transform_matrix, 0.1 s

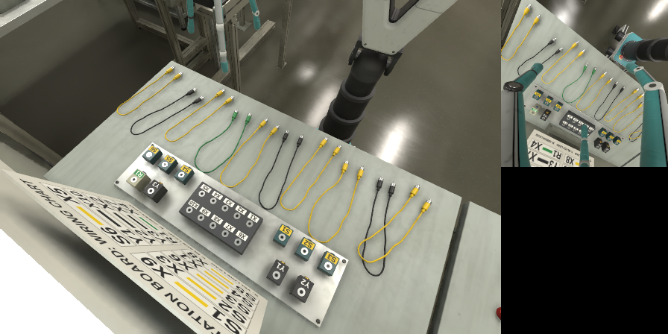R 314 -354 300, 0 0 -100, 0 100 0, 175, tips 0 -96 200, 83 48 200, -83 48 200. Base. Camera 773 -46 688, -40 -22 -89, -45 89 -2
matrix: -1.000 -0.001 -0.004 0.314 -0.001 1.000 -0.002 -0.354 0.004 -0.002 -1.000 0.300; gripper: 0.175; thumb: 0.000 -0.096 0.200; index: 0.083 0.048 0.200; middle: -0.083 0.048 0.200
base: 0.000 0.000 0.000

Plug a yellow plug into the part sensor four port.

matrix: -1.000 0.000 0.000 0.311 0.000 1.000 0.000 -0.357 0.000 0.000 -1.000 0.300
base: 0.002 -0.001 0.000
